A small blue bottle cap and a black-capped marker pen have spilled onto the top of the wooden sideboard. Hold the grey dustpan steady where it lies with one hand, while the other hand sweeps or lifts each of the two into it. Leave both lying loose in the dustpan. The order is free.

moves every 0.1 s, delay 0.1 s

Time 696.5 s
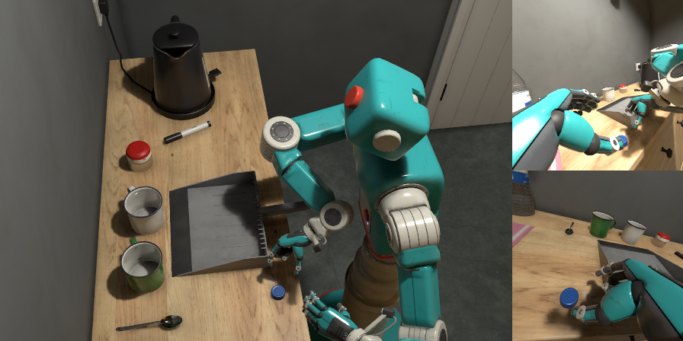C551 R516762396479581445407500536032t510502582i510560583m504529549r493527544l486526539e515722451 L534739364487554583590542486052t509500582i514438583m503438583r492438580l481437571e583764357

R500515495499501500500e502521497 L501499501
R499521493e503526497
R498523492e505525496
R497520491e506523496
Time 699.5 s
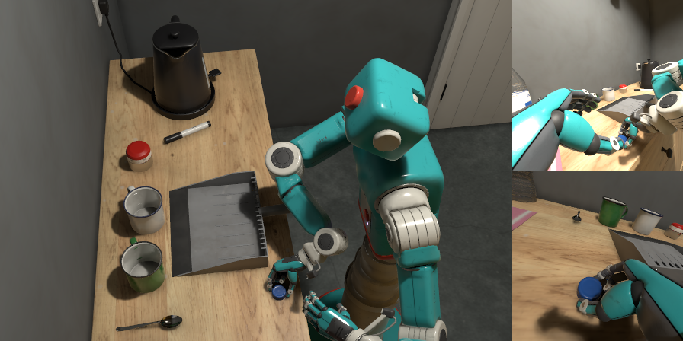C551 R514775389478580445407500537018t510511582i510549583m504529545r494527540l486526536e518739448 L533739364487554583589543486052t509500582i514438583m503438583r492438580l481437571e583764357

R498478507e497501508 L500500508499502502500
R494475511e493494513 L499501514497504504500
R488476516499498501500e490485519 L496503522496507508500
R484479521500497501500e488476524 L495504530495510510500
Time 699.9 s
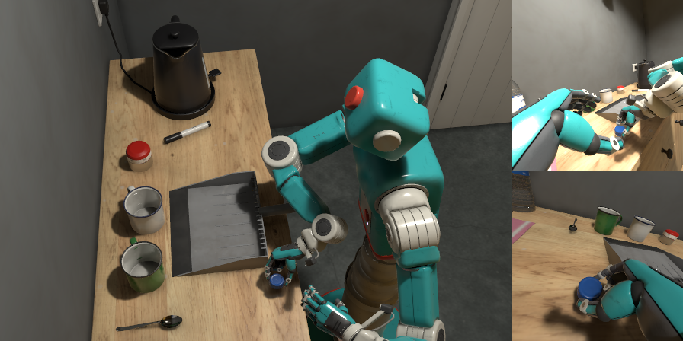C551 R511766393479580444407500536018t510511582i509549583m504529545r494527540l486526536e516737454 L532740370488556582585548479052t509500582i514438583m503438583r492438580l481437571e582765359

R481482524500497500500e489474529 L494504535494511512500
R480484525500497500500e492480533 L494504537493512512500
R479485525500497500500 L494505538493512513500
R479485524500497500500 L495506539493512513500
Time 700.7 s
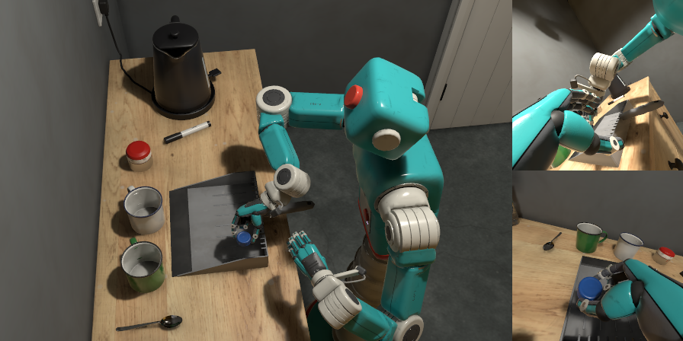C551 R492755412484580442403500526018t510511582i509549583m504529545r494527540l486526536e513725480 L527746402494569572550565443052t509500582i514438583m503438583r492438580l481437571e573772369

R476500515500497500500 L499515543494512513500
R476500514500497500500 L500515543494512513500
R477500513500497500500 L499515542493512513500
R478500512500497500500 L499516541493512512500e488505521
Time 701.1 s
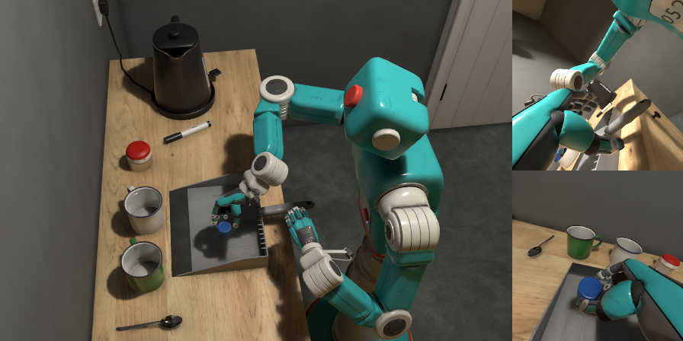C551 R480755418488580441402500521018t510511582i509549583m504529545r494527540l486526536e515725486 L526754422493575566522566428052t509500582i514438583m503438583r492438580l481437571e569775377

R481500510500497500500 L499517537495510510500e491504518
R486500508 L499518533496507507500e494501508
R493500505 L499519526497504504500e498501505
R497500502 L500518519499502502500e502501507
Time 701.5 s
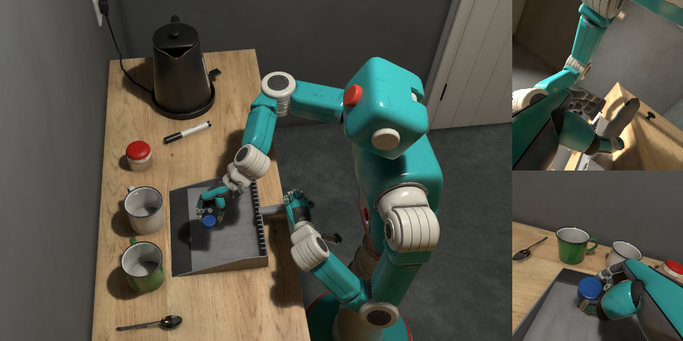C551 R475755421489580441402500519018t510511582i509549583m504529545r494527540l486526536e516724488 L526761434492578563510563423052t509500582i514438583m503438583r492438580l481437571e567776382

L500514513500501501500e502501505
R501499500500499500500 L500510508
L500505504
hold
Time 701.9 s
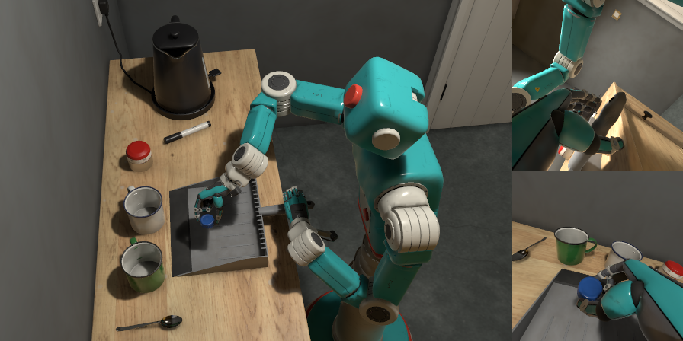C551 R474755421489580441402500518018t510511582i509549583m504529545r494527540l486526536e516724489 L525766438492577563509563423052t509500582i514438583m503438583r492438580l481437571e569777384

L501500500
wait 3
R502500499 L501499498
R502500498
hold
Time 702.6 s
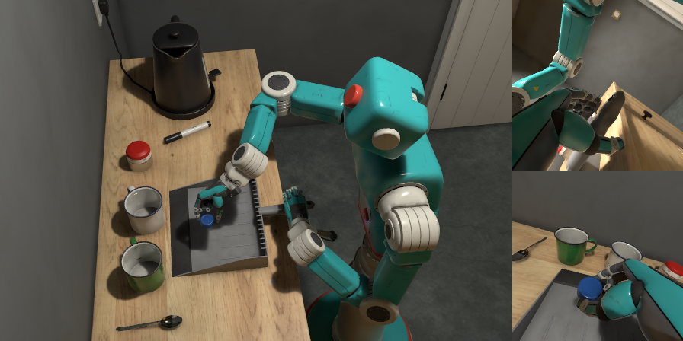C551 R475755421489580441402500518018t510511582i509549583m504529545r494527540l486526536e516724488 L525766438492578563509563423052t509500582i514438583m503438583r492438580l481437571e569777383

L501500499
hold
hold
Rt499506499i501493499 Lt500494500i500505500m500505500r500505500l500503501
hold
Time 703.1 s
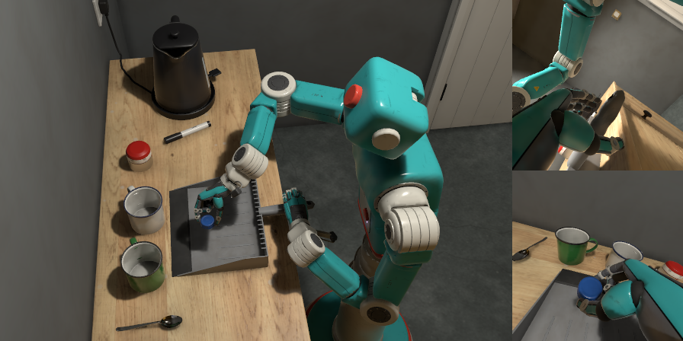C551 R475755421489580441402500518018t510511582i510549583m504529545r494527540l486526536e516724488 L525766438492577563509563423049t509498582i514439583m503439583r492439580l481438571e569776383

Li500505500m500505500r500505500l500504501
Lt500495500i500505500m500505500r500505500l500507501
Lt500495500i500505500m500505500r500505500
Lt500495500i500505500m500505500r500505500l500505500
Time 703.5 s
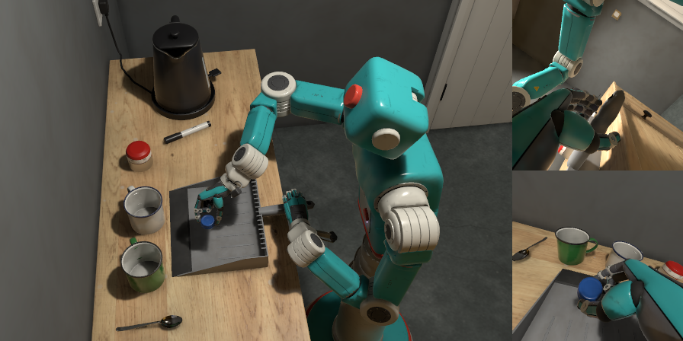C551 R475755421489580441402500518018t509511582i510548583m504529545r494527540l486526536e516724488 L525766438492577563509563423036t510491582i514446583m503446583r492446580l481445572e569776383

Lt500496500i500505500m500505500r500505500l500504500
Rt502507499i501494499 Lt500501500i500505500m500505500r500505500l500504500
Li500505500m500505500r500505500l500505500
Li500505500m500505500r500505500l500505500
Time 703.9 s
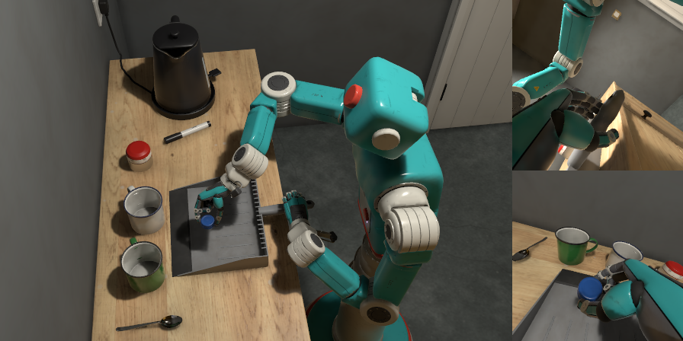C551 R475755421489580441402500518018t510511582i510549583m504529545r494527540l486526536e516724488 L525766438492577563509563423029t509491582i514452583m503452583r492452580l481451572e569776383

Li500505500m500505500r500505500l500504500
Li500505500m500505500r500499500l501505500
Li500505500m500505500r500498500l501505500
Lm500506500l500506500
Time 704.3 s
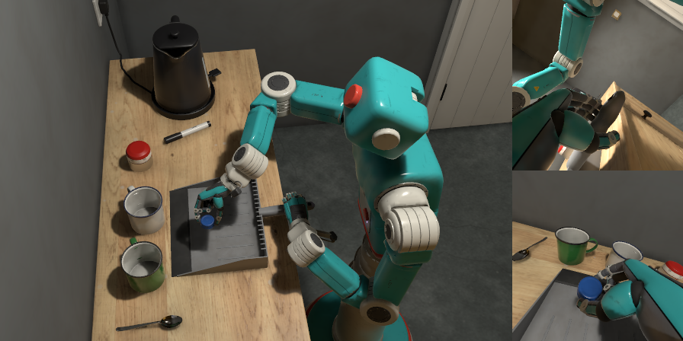C551 R475755421489580441402500518018t510511582i510549583m504529545r494527540l486526536e516724488 L525766438492577563509563423025t509492582i514457583m503458583r492453580l482457572e569776383

Li500500499m500506500l500505500
Lt501497500i500502499m500501499r500501500l500505500
Lt501490499i500504499m500501498
Lt501485498i500507499m500502498r500502499l500501499
Lt501482497i500508498m500504498r500502499l500502499
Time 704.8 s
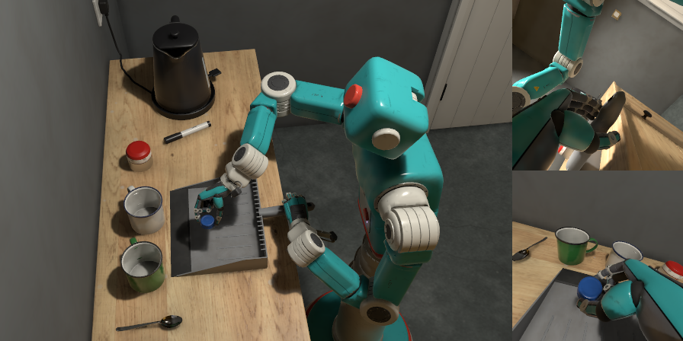C551 R475755421489580441402500518018t510511582i510549583m504529545r494527540l486526536e516724488 L525766438492577563509563423021t510491582i514460583m503460583r492454580l481461572e569776383

Lt501483497
L501499500i499508497m500505498l501502500
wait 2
R503508501 Ll501503499
R505518503
R506528504
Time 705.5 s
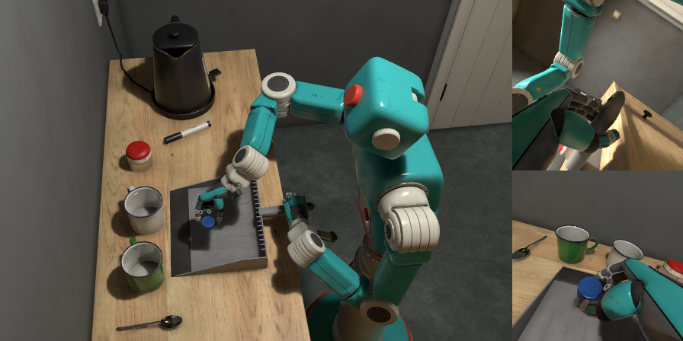C551 R475759421489580441402500518018t510511582i510549583m504529545r494527540l486526536e516726489 L525766438491577563509563423020t510491582i514460582m502461583r492455580l481461572e569776383

R507533505
R506532504
R505527503
R503518501
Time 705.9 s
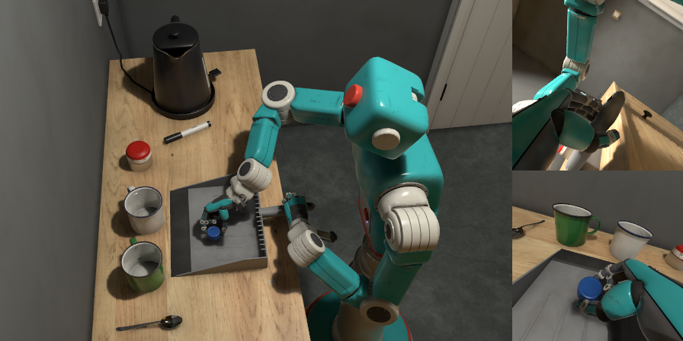C551 R477772423489580441402500518018t510511582i510549583m504529545r494527540l486526536e518734490 L525766438491577563509563423020t510491582i514461582m502461583r492455580l481461572e569776383

R502510500 Lt500483497m501503499
R501504500
hold
hold
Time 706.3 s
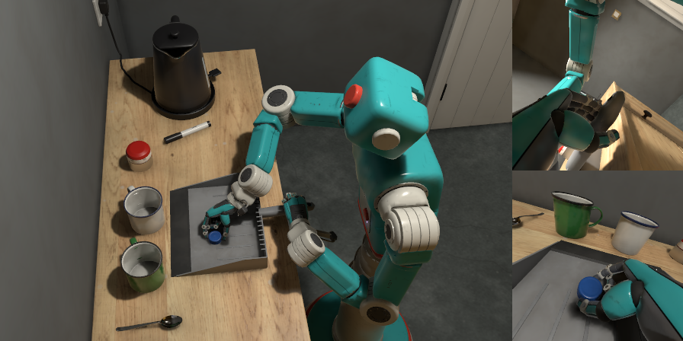C551 R477775423489580441402500518018t510511582i510549583m504529545r494527540l486526536e518736489 L525766438491577563509563423020t510491582i514460582m503460583r492455580l481461572e569776383

Rt501505499i500495499
Rt500502500i500498500
Rt500499500i500501500
Rt500497500i501503500
Rt500495500i500505500
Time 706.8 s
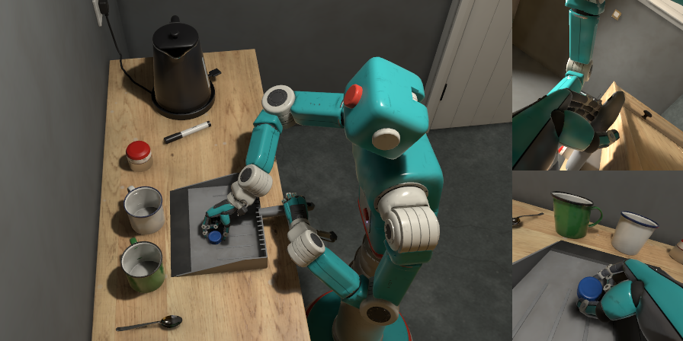C551 R477775423489580441402500518020t510510582i510551583m504529545r494527540l486526536e518736489 L525766438491577563509563423020t510491582i514460582m503460583r492455580l481461572e569776383

Rt500492500i500509500m500500502r500500501l500500501
Rt500494500m500500503l500499502
Rt500497500i500504500m500500503r500500501
Rm500500502r500500501l500500501
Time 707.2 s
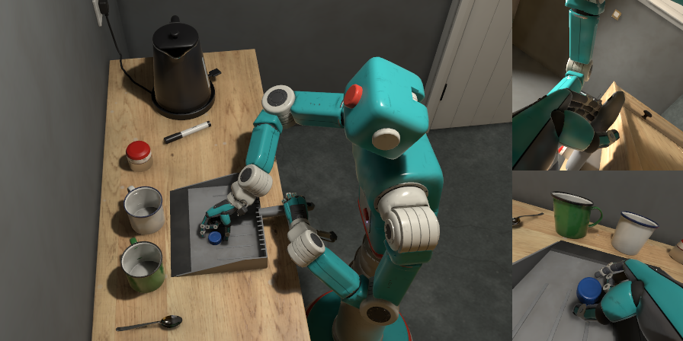C551 R477775423489580441402500518031t510503582i510559583m504529547r494527541l486525538e518736489 L525766438491577563509563423020t510491582i514460582m503460583r492455580l481461572e569776383

Rr500500501l500500501 Lt499483497l502503499
R501498500m500500501r500500501
R502493502r500500501
R502486505
R500479512500502501500r500499502 Ll502502499
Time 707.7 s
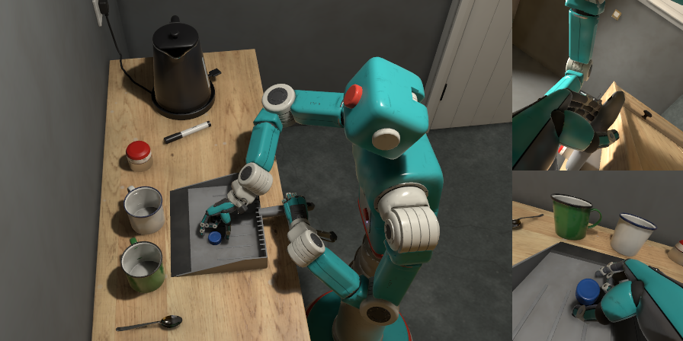C551 R478772424489580441402500518031t510503582i510559583m504529549r494527542l486525539e518734491 L525766438491577563509563423020t509491582i514460582m503460583r492455580l482461572e569776383

R498475519500505501500r500499501l500500501
R494477528501510500500
R489480536502514499500e507485515 Lt500484497l502501500
R486483541502517499500e508485515
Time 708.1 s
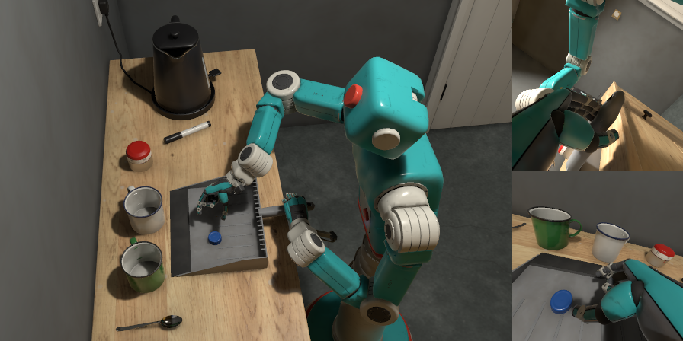C551 R474763436482581444405500531031t510503582i510559583m504529549r494526543l486525540e521728498 L525766438491577563509563423020t509490582i514460582m503460583r492455580l482460572e569776383

R485485544502519500500
R484486546503520500500
R485487546503520500500 Ll500501499
R487491547503520500500
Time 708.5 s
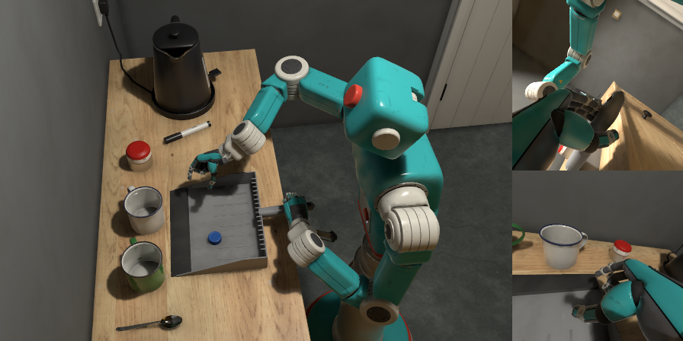C551 R467757456467583454418499557031t510503582i510559583m504529549r494526543l486525540e525724504 L525766438492577563509563423020t509490582i514460582m503460583r492455580l483460572e569777383

R490495549503520500500
R493501551503520500500
R496505552502519500500 Lt501484497l499500500
R497508554502519500500
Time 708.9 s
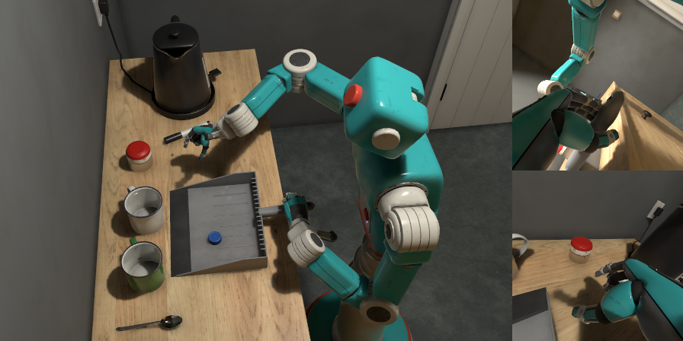C551 R463757478456584468437497578031t510503582i510559583m504529549r494526543l486525540e531724509 L525766438492578563509563423020t509490582i514460582m503460583r492455580l482460572e569777383

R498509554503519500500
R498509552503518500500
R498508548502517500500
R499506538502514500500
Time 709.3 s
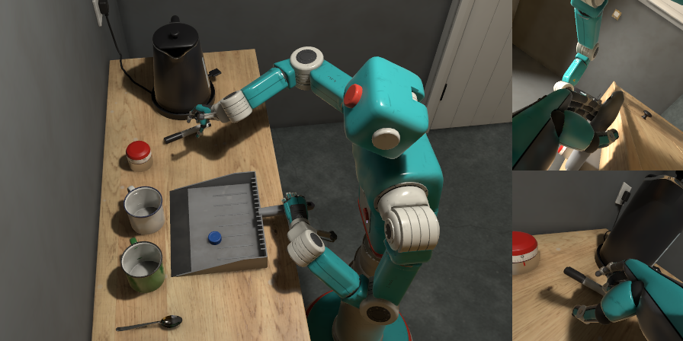C551 R461761501450585483460494592031t510503582i510559583m504529549r494526543l486525540e534726512 L525766438492578563509563423020t509490582i514460582m503460583r492455580l481460572e569777383

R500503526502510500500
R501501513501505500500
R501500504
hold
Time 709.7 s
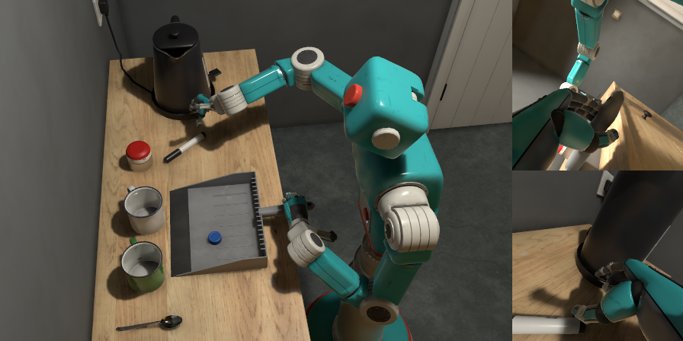C551 R461763509449585489469493595031t510503582i510559583m504529549r494526543l486525540e535726513 L525766438492578563509563423020t509490582i514460582m503460583r492455580l481460572e569777383

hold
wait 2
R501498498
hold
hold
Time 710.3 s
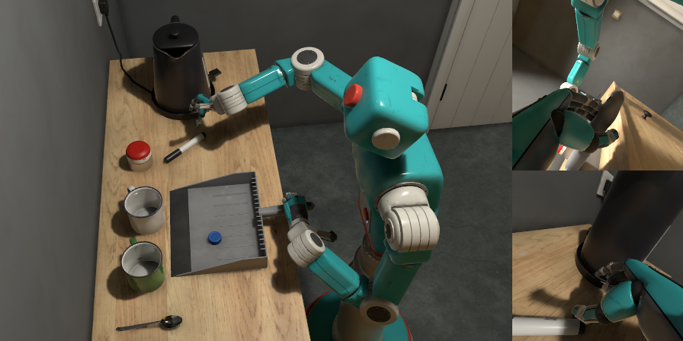C551 R461762509449585489469493595031t510503582i510559583m504529549r494526543l486525540e535726513 L525766438492578563509563423020t509490582i514460582m503460583r492455580l481460572e569777383

hold
R499500490499497499500
R496501481498494498500
R494502473497490498500e490498492
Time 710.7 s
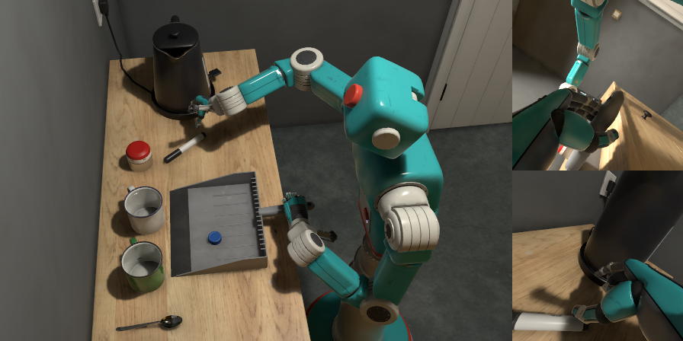C551 R459763503451586485463496593031t510503582i510559583m504529549r494526543l486525540e533726511 L525766438492578563509563423020t509490582i514460582m503460583r492455580l481460572e569777383

R493503471496487499500
R495505476496485500500
R498507486496483501500
R500508495497483502500
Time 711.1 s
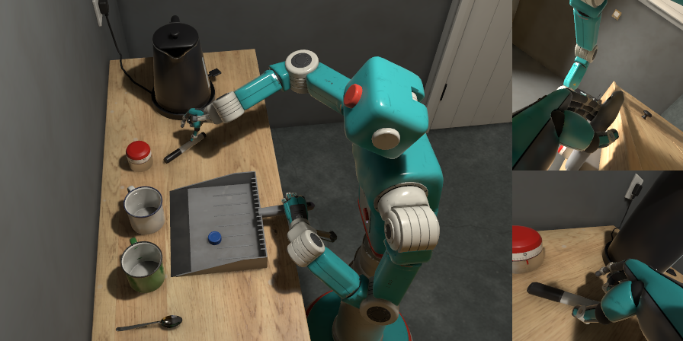C551 R457765495456585471445500584031t510503582i510559583m504529549r494526543l486525540e532726510 L525766438492578563509563423020t509490582i514460582m503460583r492455580l481460572e569776383

R501509501498484503500
R501511501498487502500 Li500509497m499503499l501501500
R499513499499490502500
R497513496
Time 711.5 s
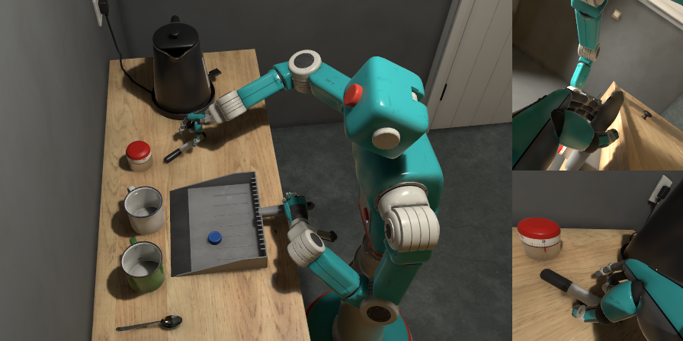C551 R456771495460583460429500571031t510503582i510559583m504529549r494526543l486525540e534728511 L525766438492578563509563423020t509490582i514460582m502460583r492455580l482460572e569776383

R497513494500498501500
R497511494
R498508496
R500504497
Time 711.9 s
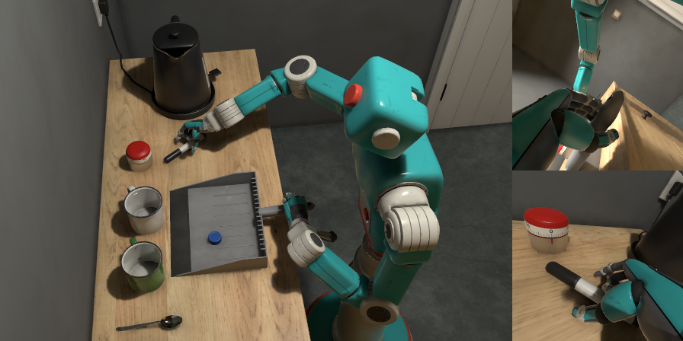C551 R455776493460582459428500570031t510503582i510559583m504529549r494526543l486525540e531731509 L525766438492578563509563423020t509490582i514460582m502460583r492455580l482460572e569776383

hold
hold
R501499499
Rt500505500i500497500
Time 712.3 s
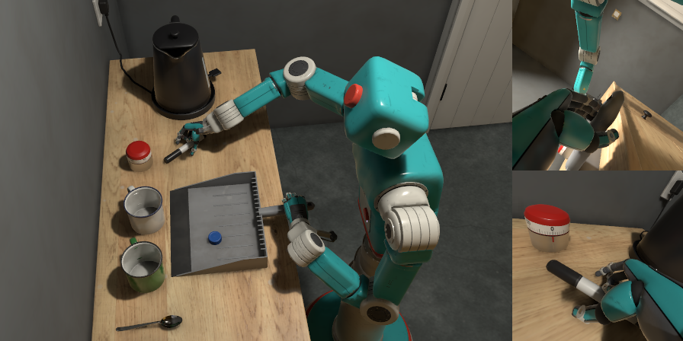C551 R455776493460582460429500570031t510503582i510559583m504529549r494526543l486525540e531731509 L525766438492578563509563423020t509490582i514460582m502460583r492455580l482460572e569776383

Ll499500500
Ri500497500
Rt500504500i500497500
Rt500504500i500496500
Rt500504500
Rt500504500i500496500
